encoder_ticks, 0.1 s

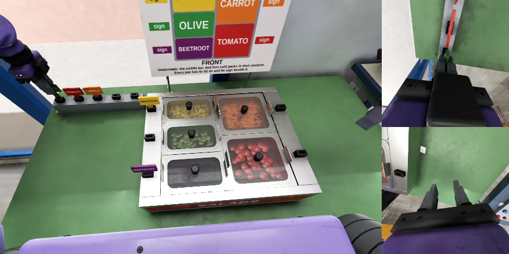R joints 122 102 85 118 30 157 -79, 338 -471 993, 0 0 -100, 50 -87 0, 40. L joints 101 55 79 63 -48 -110 -47, 593 454 902, 1 0 -100, -100 0 -1, 8. Torso joints 655. Base. Head -4 58. Camera 119 -5 1356, 53 -4 -85, -7 -100 0
3437,3210,3011,3393,2384,3830,1144,40,3199,2676,2944,2764,1507,791,1510,8,655,0,0,2048,2002,2708

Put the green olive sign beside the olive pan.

3437,3210,3011,3393,2384,3830,1144,40,3205,2676,2944,2764,1512,782,1515,0,655,0,0,2048,2002,2707
